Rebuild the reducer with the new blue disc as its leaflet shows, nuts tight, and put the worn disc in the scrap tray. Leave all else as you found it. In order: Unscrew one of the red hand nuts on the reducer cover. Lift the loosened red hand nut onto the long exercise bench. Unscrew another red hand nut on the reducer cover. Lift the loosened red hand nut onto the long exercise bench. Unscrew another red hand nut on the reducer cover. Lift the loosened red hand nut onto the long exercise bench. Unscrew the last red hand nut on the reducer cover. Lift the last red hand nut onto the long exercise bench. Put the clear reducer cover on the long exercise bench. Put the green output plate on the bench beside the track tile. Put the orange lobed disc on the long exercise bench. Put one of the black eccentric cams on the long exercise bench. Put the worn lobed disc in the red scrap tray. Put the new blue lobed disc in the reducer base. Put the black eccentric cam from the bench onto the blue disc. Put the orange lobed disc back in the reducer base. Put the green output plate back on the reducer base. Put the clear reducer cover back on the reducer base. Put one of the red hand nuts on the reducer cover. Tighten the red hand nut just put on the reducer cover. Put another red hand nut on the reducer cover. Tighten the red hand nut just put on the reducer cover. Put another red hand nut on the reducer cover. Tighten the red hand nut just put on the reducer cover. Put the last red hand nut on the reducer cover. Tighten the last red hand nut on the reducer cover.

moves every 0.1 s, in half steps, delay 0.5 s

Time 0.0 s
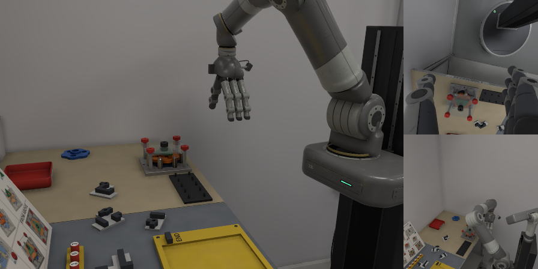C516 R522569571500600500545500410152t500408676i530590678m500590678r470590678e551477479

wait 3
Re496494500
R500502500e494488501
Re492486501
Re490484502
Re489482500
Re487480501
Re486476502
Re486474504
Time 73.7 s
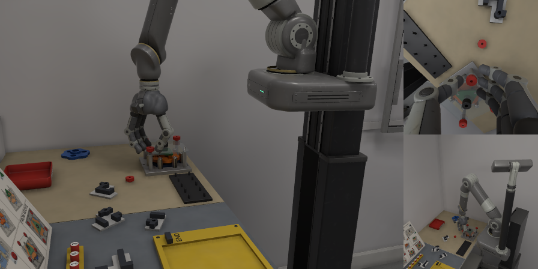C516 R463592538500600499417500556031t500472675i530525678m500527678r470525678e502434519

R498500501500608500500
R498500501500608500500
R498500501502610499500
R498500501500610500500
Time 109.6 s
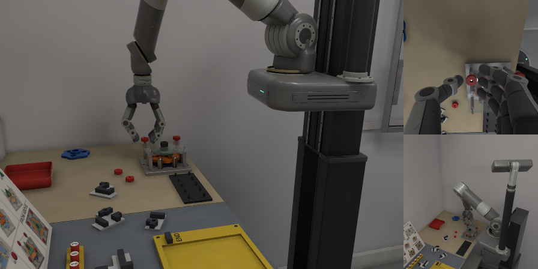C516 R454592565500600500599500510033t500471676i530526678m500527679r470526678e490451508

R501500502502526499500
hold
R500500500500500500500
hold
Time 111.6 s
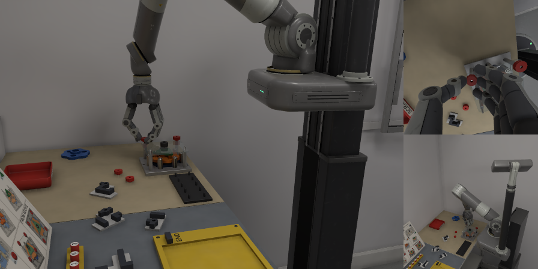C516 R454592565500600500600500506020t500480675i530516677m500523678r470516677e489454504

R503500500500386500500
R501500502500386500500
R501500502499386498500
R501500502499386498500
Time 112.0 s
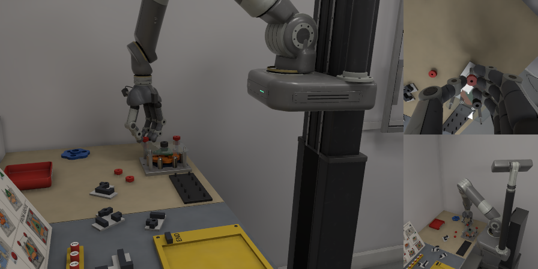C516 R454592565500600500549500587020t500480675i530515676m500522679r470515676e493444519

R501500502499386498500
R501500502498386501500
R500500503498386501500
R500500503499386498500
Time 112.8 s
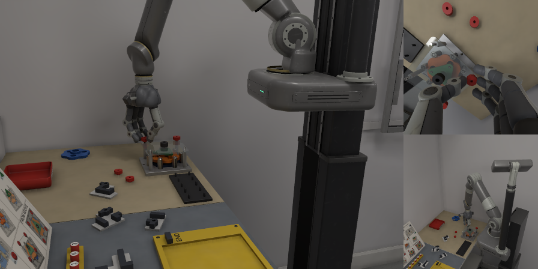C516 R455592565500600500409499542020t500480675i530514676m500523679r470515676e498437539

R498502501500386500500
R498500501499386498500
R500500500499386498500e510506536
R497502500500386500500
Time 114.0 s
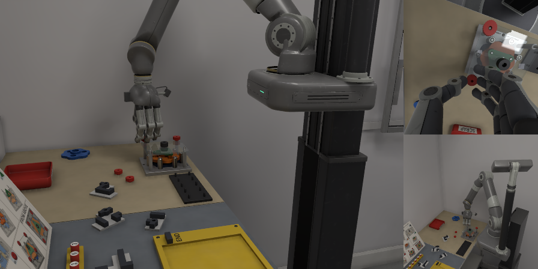C516 R454592565500600500561500420019t500481675i530514676m500523679r470514676e505438568

R500480500500496500500e516492513
R500464500498532501500e524482506
R497454500498564501500e524472485
R482460489500586500500e507476468
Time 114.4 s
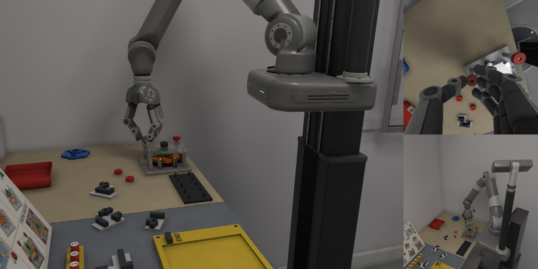C516 R454592565500600500599500486019t500481675i530514676m500523679r470514676e508441576

R465474480499598498500t500507498m500487496e486490459
R447488475499604498500e469502455
R438496471502608499500e458510452
R437498467502608499500e454514450
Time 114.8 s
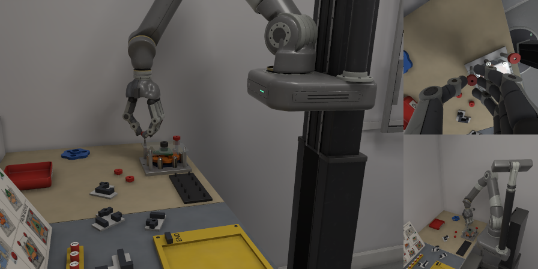C516 R453584565499600500594500467019t500481675i530514676m500523679r470514676e512437576

R436500466500608500500
R440508470501608502500
R445514473501610502500
R456522477500610500500
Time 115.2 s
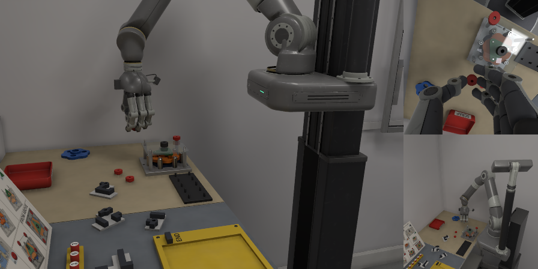C516 R445581561500600500552500415019t500480675i530514676m500523679r470514676e509436569

R466532482500610500500
R478548490501610502500
R489560494501608502500
R495566497501608502500
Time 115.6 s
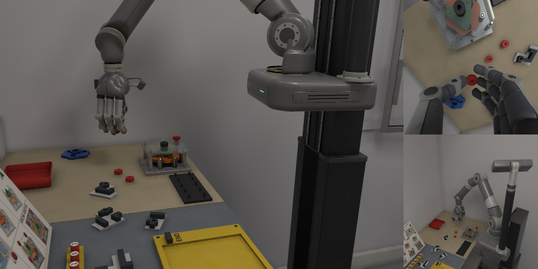C516 R430582553501600500461500408019t500480675i530514676m500523679r470514676e497441555

R500570500501604502500
R500568500500572503500
R501560502500532503500
R501542502501510502500
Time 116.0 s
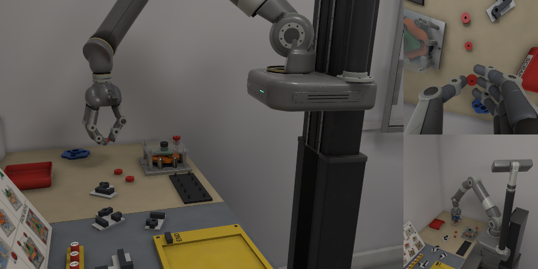C516 R424592550501600500405501468019t500480675i530514676m500523679r470514676e488449545

R500522500
R502508499
hold
hold
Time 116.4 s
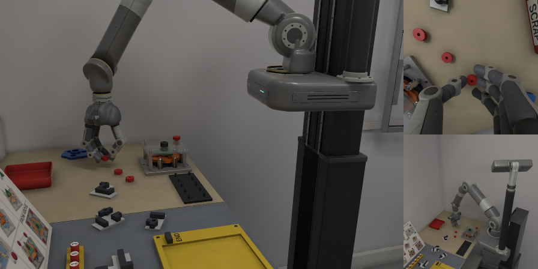C516 R424606550501600500402501521019t500480675i530514676m500523679r470514676e482456540

R500500500
Rt500506498m500489496
Rt500502499m500496499
R500498500t500499500i500501500m500501500r500501500
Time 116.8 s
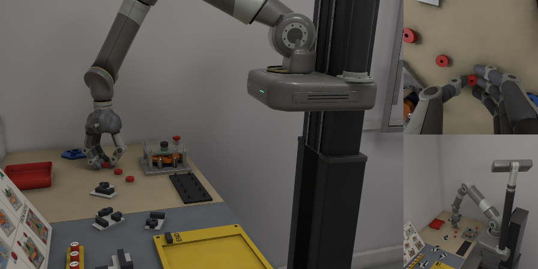C516 R424610550500600500403500523019t500480675i530514676m500523679r470514676e480460540

Rt500498500i500502500m500502500r500502500
R500496500t500497500i500504500m500503500r500504500
R500486500t500496500i500505500m500504500r500505500
R500472500t500493500i500509501m500505499r500509501
R500450500i500509501m500502499r500509501
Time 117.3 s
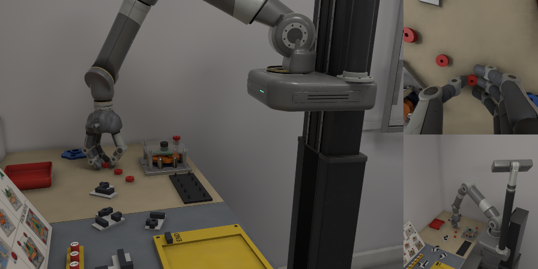C516 R424610550500600500403500523021t500480675i530514676m500524679r470514676e480460540

R503428500500502500500t500495501i500507502r500507502
R511414504500518500500m500499500
R521412509499542498500i500502501m500499500r500502501
R534428515499572498500t500499500
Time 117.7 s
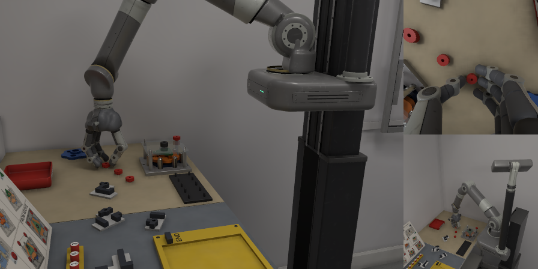C516 R424608550500600500403500523028t500476675i530518676m500527679r470518676e481459540

R547450518499596498500i500501500r500501500
R554472522500608497500
R554486522500612497500
R554496522500612500500
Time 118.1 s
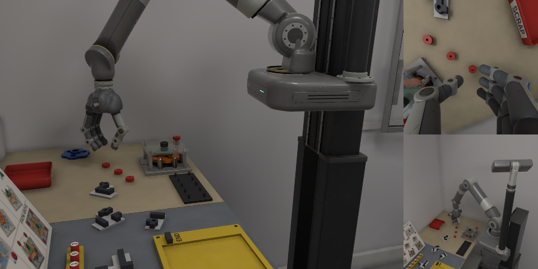C516 R426589551499600500407499538034t500471676i530527678m500528678r470527678e490445537

R555498524500612500500
R557500522502610499500
R555500521502610499500
R554500522500610500500
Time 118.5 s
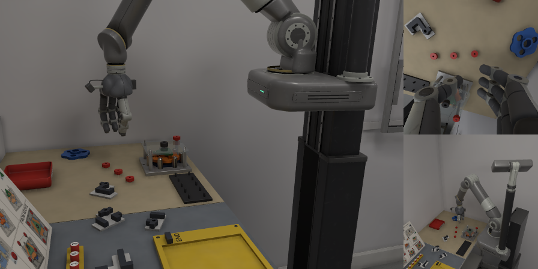C516 R437582556500600500462500592034t500470676i530527678m500528678r470527678e497438530

R555500524499612498500
R555500524500612497500
R554502522502610499500
R555502521502610499500
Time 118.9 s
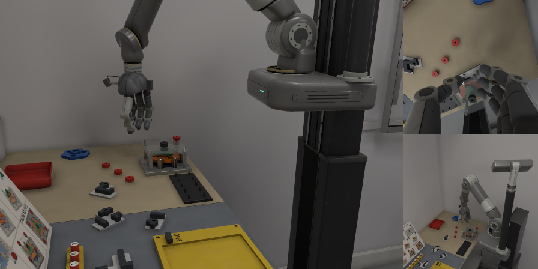C516 R450581561500600500545500589034t500470676i530528678m500528678r470528678e500436523

R557500522500610500500
R554500522500610500500
R554502522500610497500
R550510521500602497500
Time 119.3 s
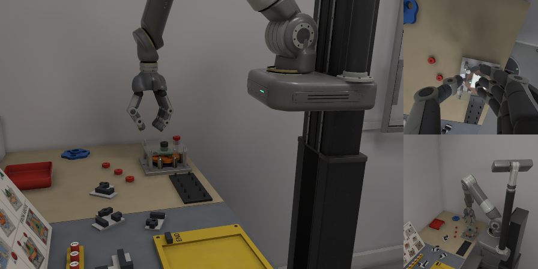C516 R460581565500600500594500534034t500470676i530528678m500528678r470528678e501436518

R544522517502588499500
R529538512502558499500
R514548507500526500500
R505540503500508500500
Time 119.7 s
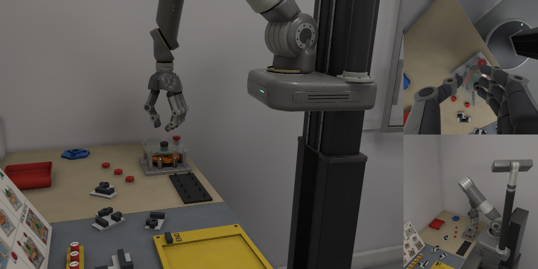C516 R474582571500600500581500442035t500470676i530528678m500528678r470528678e500439510

R503524500
hold
R499502498
hold
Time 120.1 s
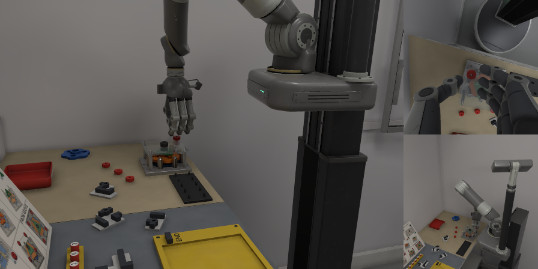C516 R481589573500600500546500411034t500470676i530528678m500528678r470528678e493447508

hold
R500500500500498500500t500503500i500497500m500497500r500497500
R500500500500496500500t500512500i500488500m500488500r500488500
R500500500500494500500t500512500i500488500m500488500
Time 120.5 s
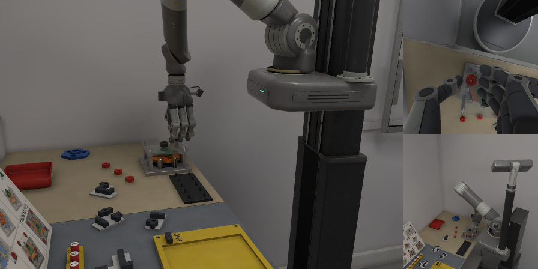C516 R481592573500600500546500411034t500470676i530528678m500528678r470528678e491450508

R500498500500488500500t500508500i500493500m500492500r500493500
R500498503500472500500t500500498i500503499m500500498r500503499
R498500501500450500500t500504496i500502498m500497497r500503498
R500500500500424500500t500506496m500496497r500501499e513472539
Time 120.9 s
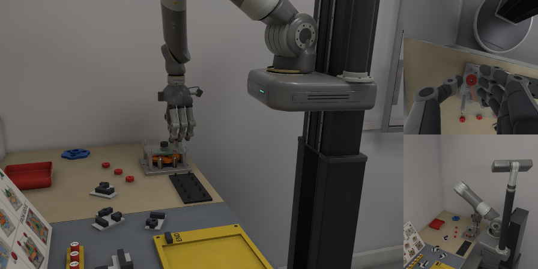C516 R481592573500600500547500412028t500473676i530524678m500525678r470524678e491450508

R499500498500402500500t500507497i500498499m500494498r500498499
R500500500500390500500t500507497i500498499m500493498r500497499
R502498499500384500500
R502498499500384500500t500508498i500497500m500491498r500497500
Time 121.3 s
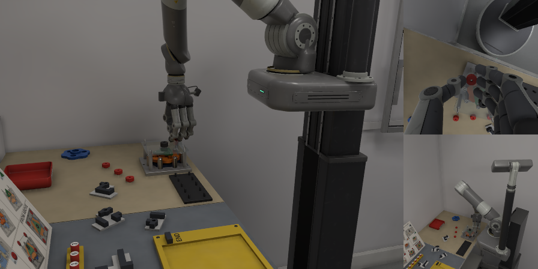C516 R481592574500600500566500425021t500479675i530520677m500523678r470520677e492447511

R502498499500384500500
R502498499500384500500
R502500499499384498500t500509497i500498499m500490497r500498499
R503500500499384498500i500498500m500489497r500498500
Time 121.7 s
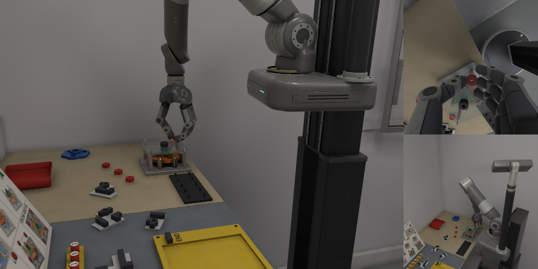C516 R480592573500600500599500485019t500480674i530518676m500523678r470518676e494442519

R503500500498386501500i500498500
R501500502498386501500
R501500502500384500500t500509497r500499500
R501500502500384500500i500499500m500489497
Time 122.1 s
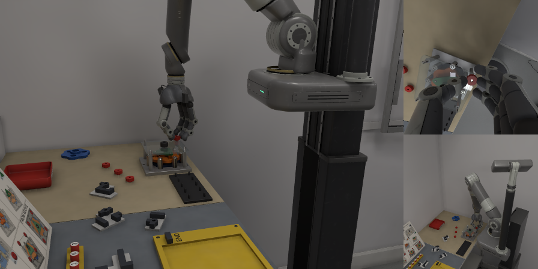C516 R481592573500600500574500568019t500481674i530516676m500523678r470516676e499436530

R501500502500384500500
R500500503499386498500
R500500503499386498500
R500500503500384500500
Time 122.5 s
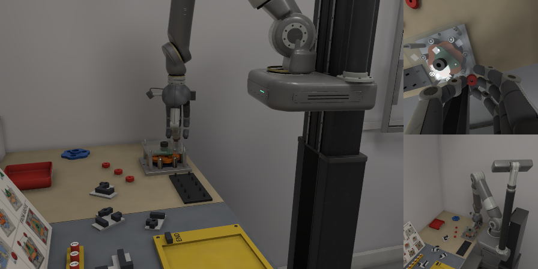C516 R481592573500600500494500600019t500481674i530514676m500523678r470514676e504432542

R500500503500384500500
R498500501500384500500
R498502501499386498500
R498500501499386498500
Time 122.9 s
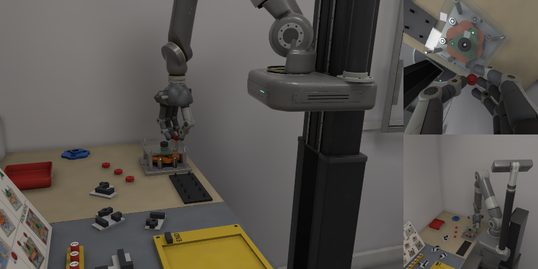C516 R481592573500600500419500558019t500481675i530513676m500523678r470514676e507430550

R498500501500384500500t500510497i500499500m500488496r500499500
R498502501500384500500
R497502500500386500500
R497502500499386498500
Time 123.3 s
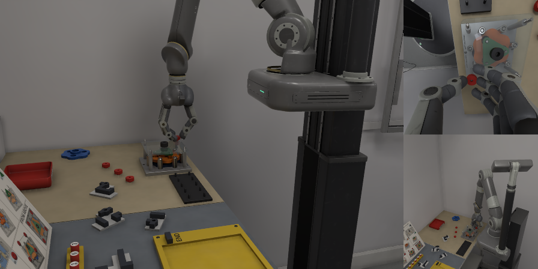C516 R481592573500600500404500473019t500481675i530513676m500523679r470514676e511430558

R499500498499386498500
R499502498500386500500i500499500m500486496r500499500
R500502497500384500500
R500502497499384498500
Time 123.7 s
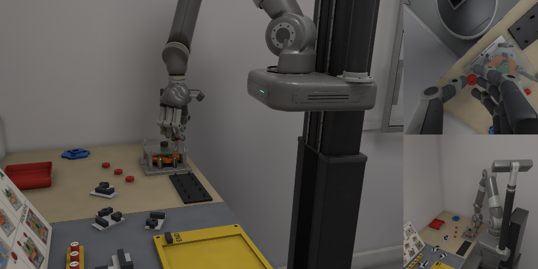C516 R481592574500600501461500408018t500481675i530512676m500523679r470513676e514430566

R500502497499388498500
R502502499498412501500
R502502499498442501500
R502502499500472500500
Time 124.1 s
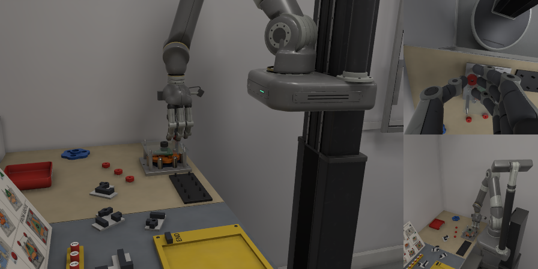C516 R480592574500600501557500418018t500481675i530511676m500523679r470512676e519432575

hold
hold
Rt500505499m500492498
R503502500499506498500t500501500m500499500
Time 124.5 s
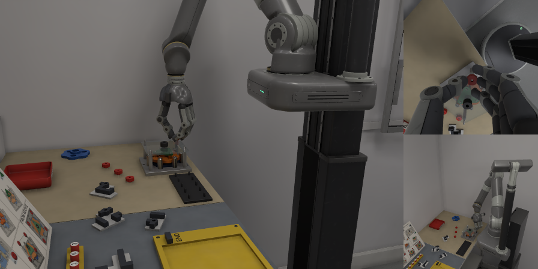C516 R480592573500600500596500471018t500482675i530511676m500523679r470512676e522434582

R503502500499516498500t500499500i500502500m500501500r500502500
R501502502500532500500t500498500i500503500m500503500r500503500
R503502500500566500500t500496499i500505500m500504499r500505500
R503502500500596500500t500493500i500510501m500506500r500509501
R503500500502610499500t500492500i500510501m500503499r500510501
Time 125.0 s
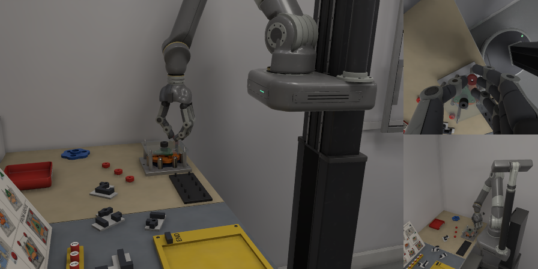C516 R480592573500600500597500475019t500481675i530511676m500523679r470512676e523434582

R503500500500612500500i500509502m500499500
R501498502500612500500t500497500m500497499r500505501
R501498502500610500500i500503501r500503501
R503500500500610500500
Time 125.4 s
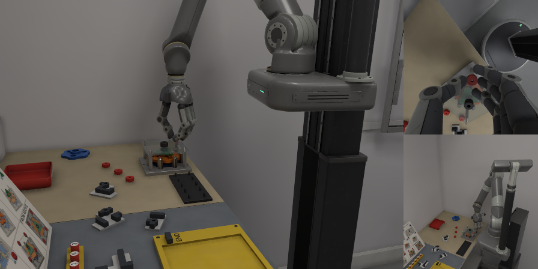C516 R480592573500600500581500442026t500478675i530515676m500527679r470515676e520433578

R502500499500610500500m500499500
R502500499500610500500i500501500
R502500499500610500500
R502500499500610500500
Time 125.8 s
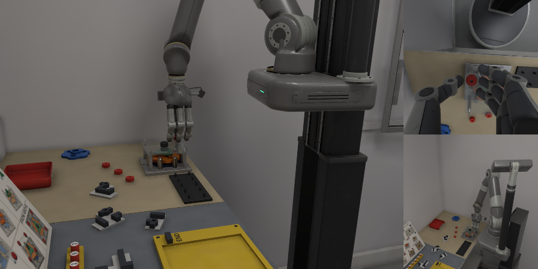C516 R481592574500600500519500402033t500472675i530524678m500528678r470524677e518431572

R502500499500610500500
R500500497500610500500
R499500498500610500500
R499500498500608500500
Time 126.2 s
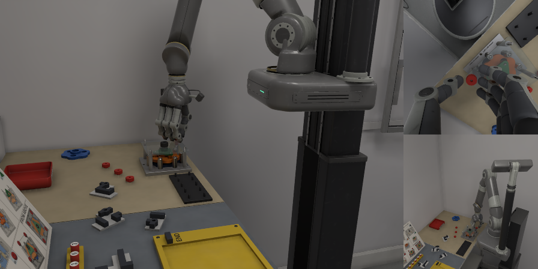C516 R481592574500600500430500428031t500472675i530526678m500526678r470526678e513430564

R500500497500608500500
R500500497500610500500
R499500498500610500500
R497500500500610500500
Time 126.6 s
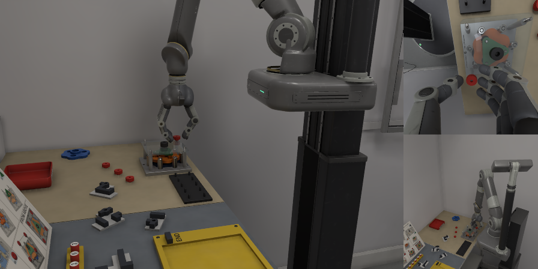C516 R481592573500600500400500495031t500472675i530526678m500526678r470526678e511430558

R499500498500610500500
R500500500500610500500e479510452
R500500500500610500500
R497500500502608499500
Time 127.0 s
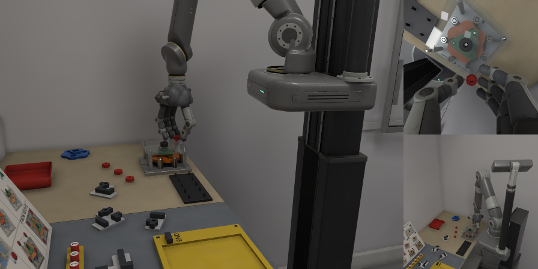C516 R481592573500600500430500572031t500472675i530526678m500526678r470526678e508430551

R498500501502608499500
R498500501501610502500
R498500501500610500500
R498500501500610500500
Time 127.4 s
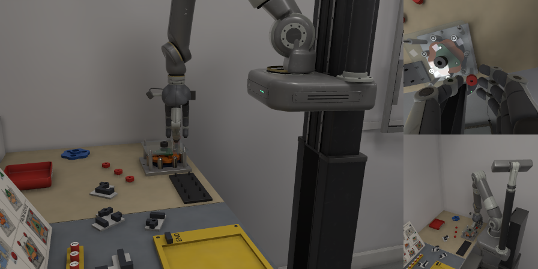C516 R481592573500600499519501598031t500472675i530526678m500526678r470526678e503433540

R498500501502610499500
R501500502502610499500
R501500502500610500500e485528455
R501502502500610500500
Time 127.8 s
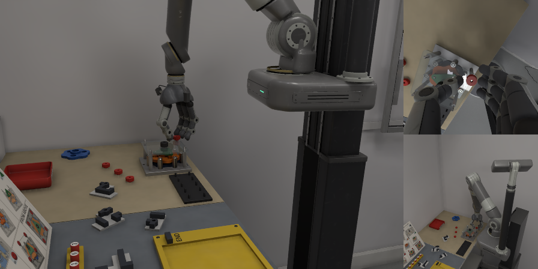C516 R481592573500600500586500551031t500472675i530526678m500526678r470526678e498437528

R503502503500604500500
R501500502500582500500
R501500502502554499500
R500500500502526499500
